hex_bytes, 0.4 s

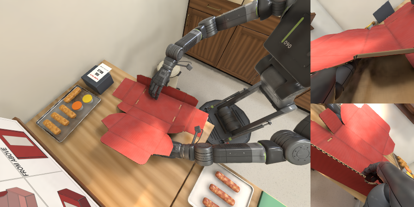R 24 673 440, -13 98 -17, -55 -21 -81, 85, tips 15 -3 124, 21 97 125, 4 96 124, -13 97 122, -28 97 106. L 16 717 151, -41 91 10, 88 42 -22, 29, tips 56 -104 74, 27 -143 96, 4 -153 102, -18 -145 98, -40 -123 85. Base. Camera 1539, -1 88 48, 100 1 0

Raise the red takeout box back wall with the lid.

8067F68208008008001A080080080080080080080281281180080080080080080083F85177A7F87C2772B0F800800800800800800800800800800800800800800800800800800
